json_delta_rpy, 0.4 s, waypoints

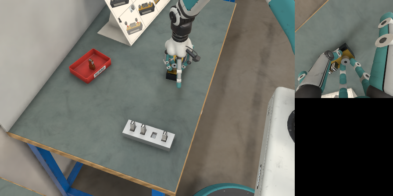R 484 -370 919, 0 0 -100, 100 4 0, 33, tips 0 -21 151, 112 -36 130, 13 22 153, -18 19 153, -113 -37 129. Base. Camera 305 442 1783, 21 -57 -80, -94 -35 0

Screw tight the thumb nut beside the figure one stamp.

{"arm": {"position": {"x": 0.0, "y": -0.1, "z": -0.1}, "rotation": {"roll": 0.1, "pitch": 0.0, "yaw": 0.9}, "grip": 0.18, "thumb": {"thumb_x": 0.0, "thumb_y": 10.7, "thumb_z": -3.6}, "index": {"index_x": 0.1, "index_y": 0.0, "index_z": -0.1}, "middle": {"middle_x": -3.0, "middle_y": 4.7, "middle_z": -1.6}, "ring": {"ring_x": -0.6, "ring_y": 0.3, "ring_z": 0.3}, "little": {"little_x": -0.2, "little_y": -0.1, "little_z": -0.2}}, "base": {"forward": -0.2, "left": -0.1, "turn_left": 0.0}}
